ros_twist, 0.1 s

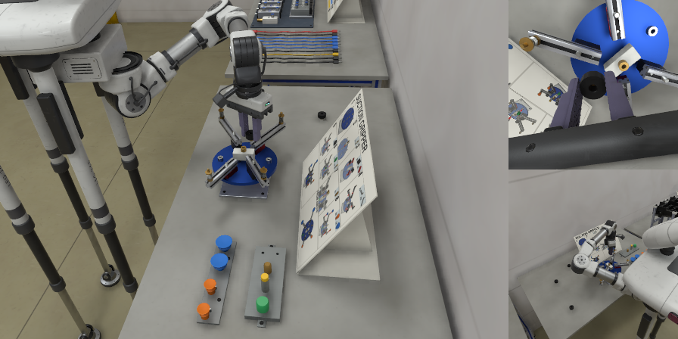R 601 -165 206, -1 0 -100, -81 59 1, 28. Base. Camera 661 -1060 820, -5 77 -63, 100 2 -5

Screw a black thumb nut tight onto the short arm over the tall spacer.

twist: {linear: {x: 0.007, y: -0.082, z: -0.097}, angular: {x: 0.00, y: 0.00, z: 0.00}}
gripper: {position: 0.000}
cmd_vel: {linear: {x: 0.000, y: 0.000}, angular: {z: 0.00}}
